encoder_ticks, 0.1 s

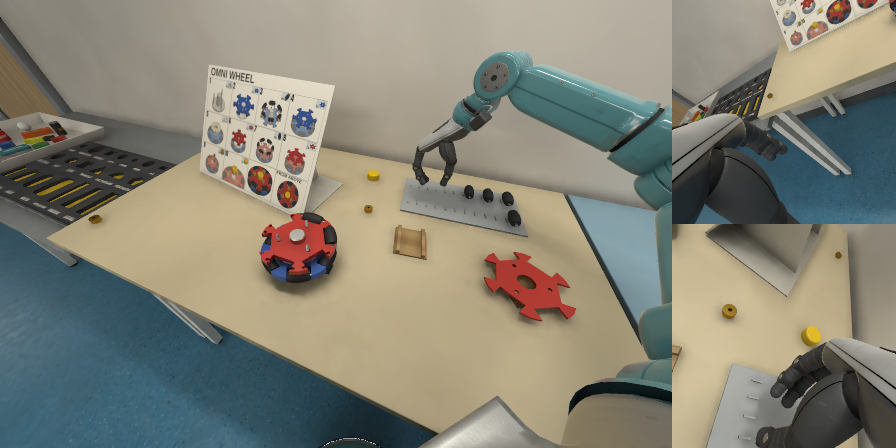R joints 113 71 -87 88 94 -81 -5, 539 -427 82, -27 -11 -96, 88 37 -29, 31, tips 15 24 124, 24 70 125, 7 70 126. L joints -5 65 79 131 99 -112 13, 313 440 173, 0 0 -100, -99 17 0, 96, tips 15 13 123, 24 -101 126, 6 -106 125. Torso joints 178. Base. Head -23 44. Camera 202 -31 383, 66 -27 -70, -38 -92 0
3331,2851,1062,3052,3122,1127,1992,31,15,24,124,24,70,125,7,70,126,1989,2791,2948,3542,3175,773,2197,96,15,13,123,24,-101,126,6,-106,125,178,0,0,2048,1791,2552

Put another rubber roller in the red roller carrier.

3291,2890,1099,2918,3220,1133,1656,31,15,24,124,24,69,125,7,70,126,1989,2791,2948,3542,3175,774,2197,96,15,13,123,24,-106,124,6,-106,125,178,0,0,2048,1793,2552
